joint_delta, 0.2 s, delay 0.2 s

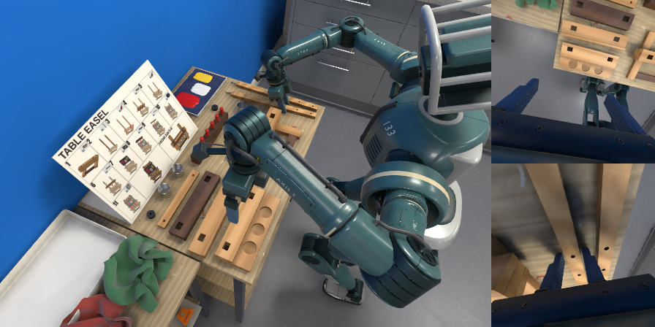R joints 87 38 -97 85 -78 96 -136, 450 -206 15, -35 -2 -94, 5 -100 0, 31. L joints -9 127 29 96 129 -100 23, 375 374 318, 0 0 -100, 0 -100 0, 110. Torso joints 258. Base. Camera 248 690 921, 21 -53 -82, -92 -39 1

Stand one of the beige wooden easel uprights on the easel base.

R502500501501502503501469 B500500500
